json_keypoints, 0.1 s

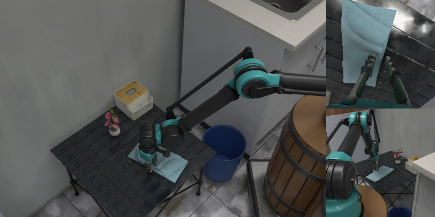R 180 753 461, 6 -4 -100, -85 51 -7, 28. Camera -718 691 1897, 65 1 -76, 1 -100 0
{"arm": {"points": [173.2, 758.5, 580.9, 200.9, 741.2, 463.0, 160.0, 765.8, 459.5]}}

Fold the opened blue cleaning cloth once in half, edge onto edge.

{"arm": {"points": [173.4, 756.8, 607.4, 200.7, 740.6, 489.3, 159.6, 764.8, 486.1]}}
